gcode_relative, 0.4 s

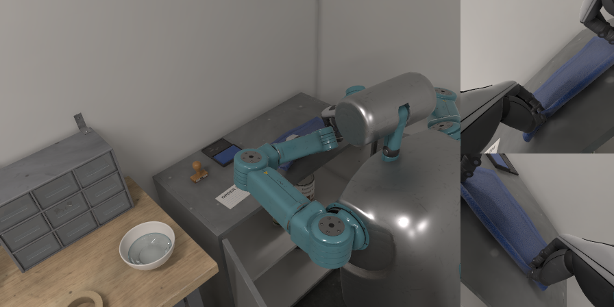R 562 -301 829, 2 -19 -98, 100 2 1, 0, tips 16 37 125, 22 51 126, 6 51 126. L 557 -83 829, 24 0 -97, -97 -1 -24, 0, tips 17 -42 123, 22 -57 126, 6 -54 125. Camera -230 709 1735, 66 -44 -61, -63 -77 -12

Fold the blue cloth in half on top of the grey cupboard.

T1 G91 G1 X-7.3 Y-0.1 Z-3.9 A-0.5 B0.4 C0.0 S0.0
T2 G91 G1 X-7.5 Y0.3 Z-3.1
